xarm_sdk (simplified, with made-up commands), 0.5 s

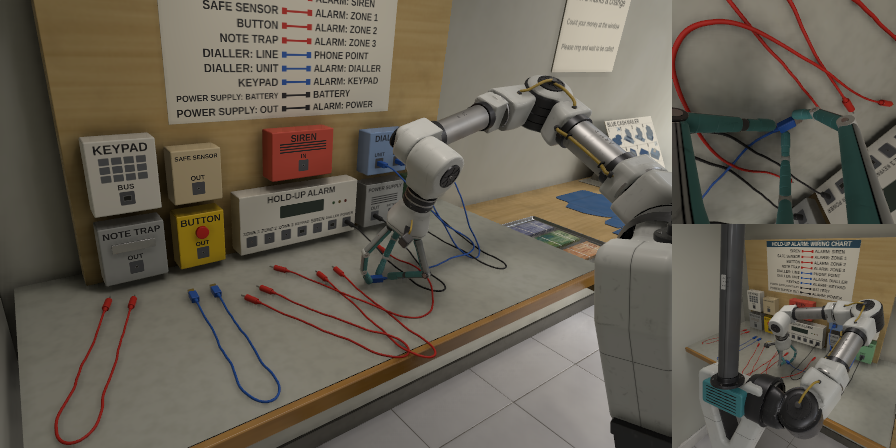R 539 53 11, 34 4 -94, 93 11 34, 29, tips 0 -19 167, 19 9 199, -18 13 200. Base. Camera -26 717 495, 67 -63 -39, -67 -74 5
arm.set_servo_cartesian([539.1, 53.3, 10.8, 160.1, 0.3, 96.9])
arm.set_gripper_position(141)
arm.move_thumb(0.0, -19.0, 167.3)
arm.move_index(19.3, 9.4, 199.4)
arm.move_middle(-17.7, 13.3, 200.1)
base.move(0.0, 0.0, 0.0)

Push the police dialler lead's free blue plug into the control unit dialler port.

arm.set_servo_cartesian([540.4, 50.5, 10.8, 160.1, 0.2, 110.7])
arm.set_gripper_position(142)
arm.move_thumb(0.0, -18.6, 167.5)
arm.move_index(19.7, 10.1, 199.5)
arm.move_middle(-17.8, 12.4, 200.1)
